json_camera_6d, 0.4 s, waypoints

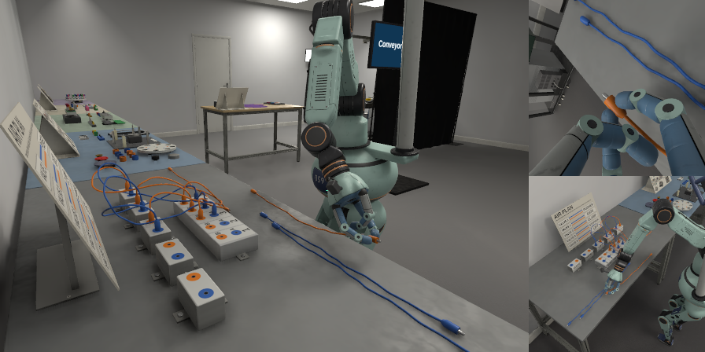R 229 131 679, 39 86 -33, -42 49 77, 18, tips 0 29 101, 12 0 144, -10 -3 141. Base. Camera 390, 1 -95 -30
{"arm": {"position": [0.229, 0.131, 0.679], "rotation": [-0.823, 0.158, -0.546, -0.416, 0.485, 0.769], "gripper": 0.018, "thumb": [0.000, 0.029, 0.101], "index": [0.012, 0.000, 0.144], "middle": [-0.010, -0.003, 0.141]}, "base": [0.000, 0.000, 0.000]}

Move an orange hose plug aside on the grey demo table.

{"arm": {"position": [0.273, 0.171, 0.612], "rotation": [-0.834, 0.149, -0.532, -0.399, 0.502, 0.767], "gripper": 0.003, "thumb": [0.000, 0.029, 0.101], "index": [-0.008, -0.003, 0.132], "middle": [0.007, -0.002, 0.132]}, "base": [0.000, 0.000, 0.000]}
